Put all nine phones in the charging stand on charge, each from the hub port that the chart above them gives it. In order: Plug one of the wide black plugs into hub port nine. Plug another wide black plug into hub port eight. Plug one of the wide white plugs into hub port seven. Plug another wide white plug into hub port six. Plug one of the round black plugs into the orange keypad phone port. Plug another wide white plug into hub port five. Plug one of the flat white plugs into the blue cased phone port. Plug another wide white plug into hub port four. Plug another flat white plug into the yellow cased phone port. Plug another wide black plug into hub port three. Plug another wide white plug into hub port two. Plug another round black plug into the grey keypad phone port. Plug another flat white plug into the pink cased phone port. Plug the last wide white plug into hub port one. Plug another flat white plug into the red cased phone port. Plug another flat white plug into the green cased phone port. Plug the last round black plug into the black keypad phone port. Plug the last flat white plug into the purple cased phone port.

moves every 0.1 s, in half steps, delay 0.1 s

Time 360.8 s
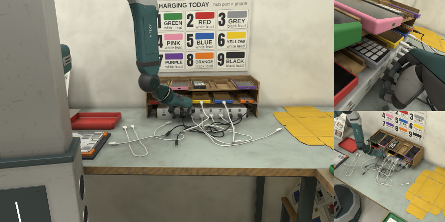C516 R514585516504590543600493506003t518534607i518559608m507545563e474453483

hold
R502500513500498500500
R502498516t504521488
R503498517t503521488
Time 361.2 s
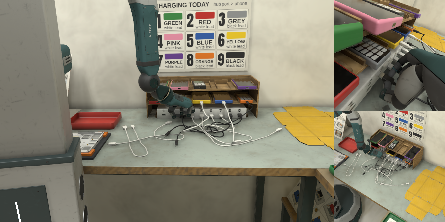C516 R513585516503590543600493506003t517534607i518559608m507545563e474453483

R503498517
R503498520499496499500
R503500520
R503500517
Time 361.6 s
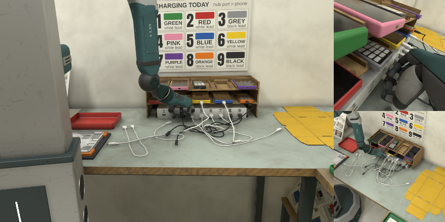C516 R514584517503590543600493507003t515535606i518559609m507545563e474453483

R503500508
R503500500500500500500
R503500497
hold
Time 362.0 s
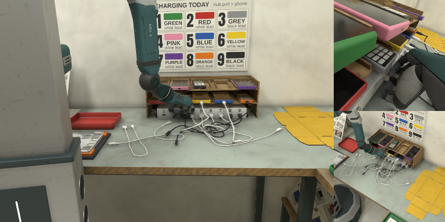C516 R514584518503590543599493508002t515535606i519559608m507545563e473453484

R503500500500500500500
hold
hold
hold
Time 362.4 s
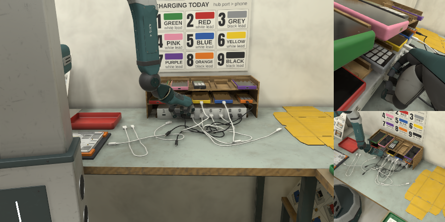C516 R514584518503590543599493508002t515535606i519559608m507545563e473453484

Rt504516491i503485491
Rt502506497i501494497
Rt500499500i501500500
Rt499497501i500503500
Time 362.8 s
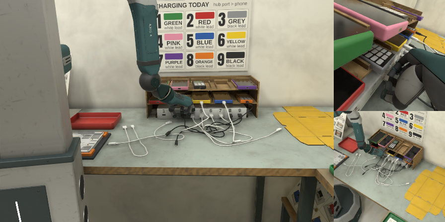C516 R514584518503590543599492508003t516534606i518559608m507545563e473453484

Rt499496501i500505500
R499502501
Rt500497500
Rt500500499i500502500
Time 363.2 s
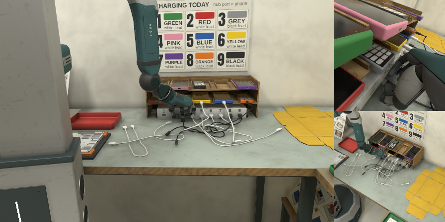C516 R514584518503590543599493508009t515530607i519563608m507545563e473453484

R500502500501502501500
R498502490506508505500
R498504479510516510500
R499508475513520510500
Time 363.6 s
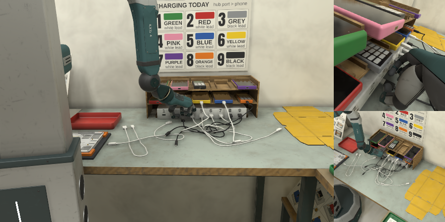C516 R514584517503589545600495503010t515530606i519564607m507545563e474453483

R498510476512518508500
R498508484507512507500
Ri499501501m500500501
hold
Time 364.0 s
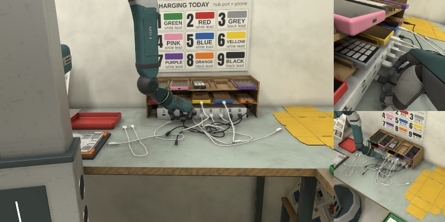C516 R513585513504586551600500492010t515530606i519564608m507545563e475454481

hold
R501494487494498500500t502502500i499499500m500499511
R502490472490498499500t503506498i500494497m500499509
R502496460492502500500t503512495i502488494m500500505
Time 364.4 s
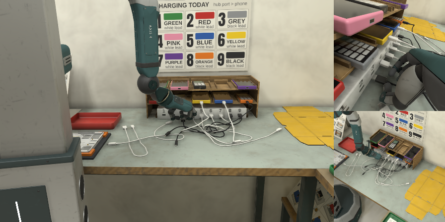C516 R514585511503587549600500493008t516531606i518564608m507543569e475453481

R502506458497506500500t503518491i504483490m500500497
R502518469500506500500t500498501i500500501m500500502
R502526483500504500500t500500501i500499502m500500501
R501518493t500492503i499504504m500500504
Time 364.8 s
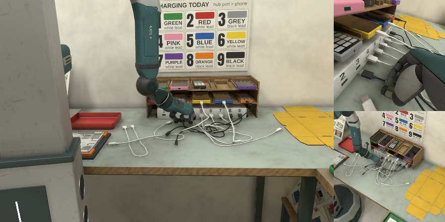C516 R514587504505588547599500490000t518540603i519555604m507543571e477454477

Rt500501500i500497500m499500500
R501500499t500496502i499504502m500500502
Ri499504502
Rt500502502i500498502
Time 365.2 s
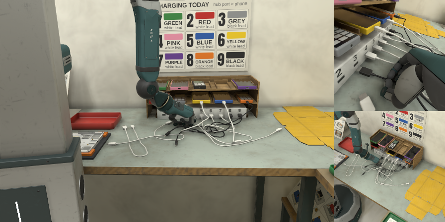C516 R514589503505588547599500489000t518537605i519556606m506543573e478456476

R500504500i500497501
R500506500i500496501
Rt499504500i500496500
Ri501496500
R500508500i501496500
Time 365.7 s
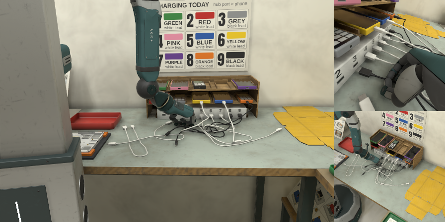C516 R514588503505588547599499489000t519539607i519553608m507543574e478456476

R499506499t499499500i500499500
R498498490499502501500t500507496i501493496m500500499
R497490480499504501500t501515491i503486491m500500497
R498488470500506500500t502520486i504482486
R497492462501508499500t501517489i503485489m500500497
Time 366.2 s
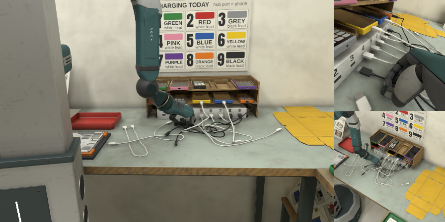C516 R514588501505589546599500488000t519539606i519552608m507543573e479454475

R497494459500510500500t501513492i503489492m500500497
R496496461500510500500t500510495i502492495m500500497
R496496475m500500497
Rm500500497
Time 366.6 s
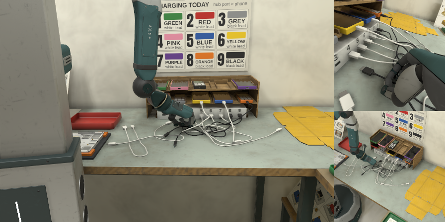C516 R513586493509588546598500482000t519540607i519552608m507543569e480453470

R501500499t500510494i502491494m500500497
Rm500500497
Rm500500497
Rm500501498
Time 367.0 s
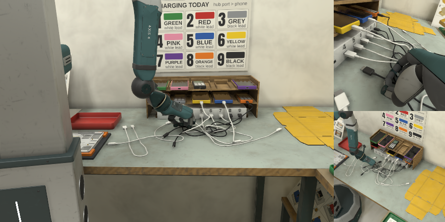C516 R513586491509588546598500481000t519540607i519552608m507543565e480453470

hold
Rm500501499
R492500500
R483500501500498500500
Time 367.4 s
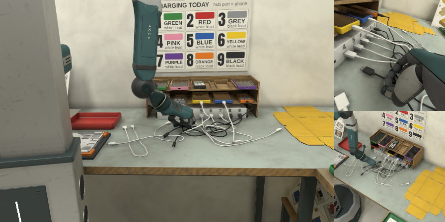C516 R513586491509588546598500481000t519540607i519552608m507545563e480453470

R482504502
R484510502
hold
hold
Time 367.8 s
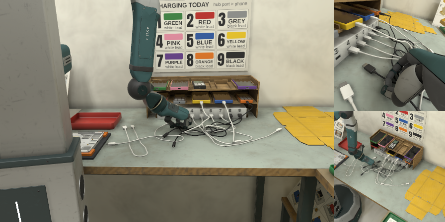C516 R510587491509588546598500482000t519540607i519552608m507545563e480454471

hold
hold
hold
Rt500504496i501497496m500500503
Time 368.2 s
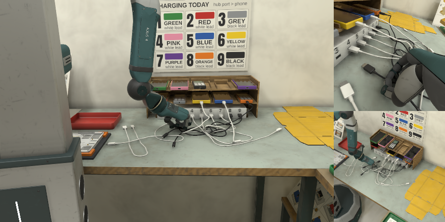C516 R510587491509588546598500482000t519540607i519552608m507545563e480454471

Rt499495499i499507499m499499506
Rt498489501i498512500m499499510
Rt499488502i498513500m500499508
Ri499508501m500500505
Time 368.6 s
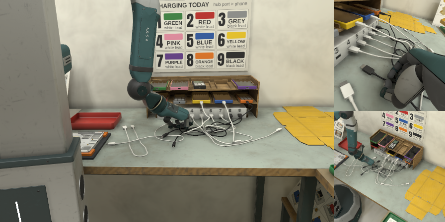C516 R510587491509588546598500482003t518534607i518560607m506543571e480454471

Rt500497499m500500502
Rt500500499
R499496501i500499500m500500501
R496480507506502500500
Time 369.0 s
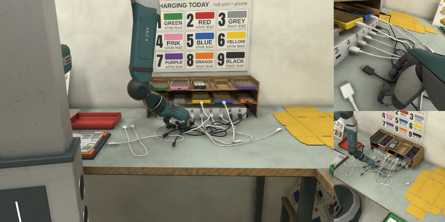C516 R510587491509588546598500482011t518529606i518566608m506543574e480454471

R493464513508504500500
R491462524510502498500
R490468529507498498500
R494482521
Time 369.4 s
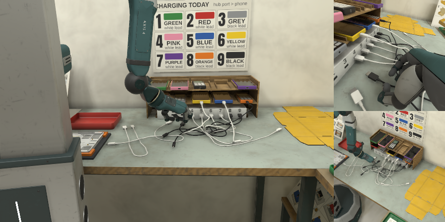C516 R508580495510585551598500481011t518529606i518565608m506543574e478449472

hold
hold
hold
hold
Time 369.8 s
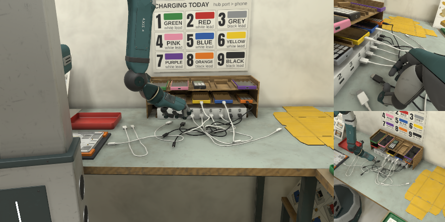C516 R508579497510585552598500481011t518529606i518565608m506543574e477448473

hold
R512508514503500500500
R523520528504500498500
R528530532504500498500
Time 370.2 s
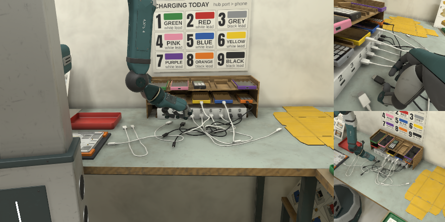C516 R509580499510584553598500481011t518529606i518565608m506543574e477448474

R525534526503500500500
R515532517
R504528507501500499500
R501516501
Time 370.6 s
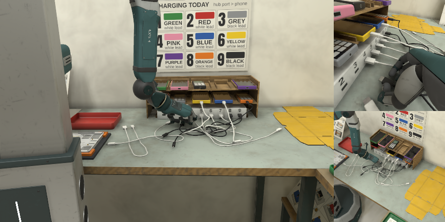C516 R514587504510583555598500482011t518529606i518565608m506543574e478456477

R500506500
hold
Ri500501500
Rt499505500i500495500
Rt500505500
R500502500
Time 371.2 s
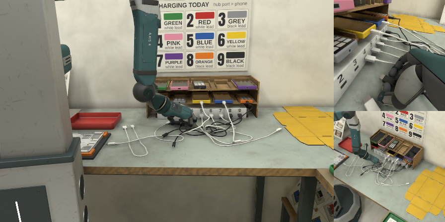C516 R514588504510583555598500482010t518529606i518564608m506543574e479458477

Rt500501500
Rt500505497i501494497m500500499
Rt501512493i503487492m500500497
Rt502518490i504482489
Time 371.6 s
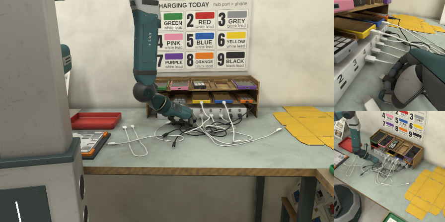C516 R514588504510583555598500482005t518532607i518561608m506543574e479458477

Rm500500497
Rt501515492i502484491m500500497
Rm500500497
Rt501517491i503483490m500500497
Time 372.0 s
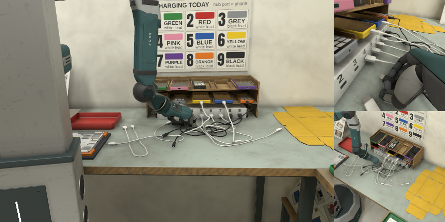C516 R514588504510583555598500482004t518533606i518560608m506543571e479458477

Rt501515492i501484491m500500497
R501500501t502517490i502482488m500500497
R500488503t502518489i502481487m500500497
R500476508500498500500m500500497
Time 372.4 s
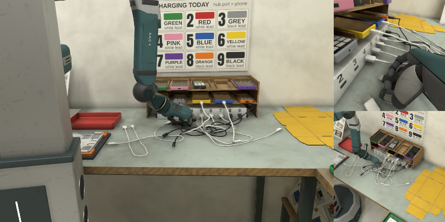C516 R514588504510583555598500482003t518534606i521560608m506543566e479458477

R499472518497494500500t502515492i502484490
R498476528494490500500t502511494i502488493m500501497
R501490534496490502500t501508496i501491495
R501506534499492501500m500501499
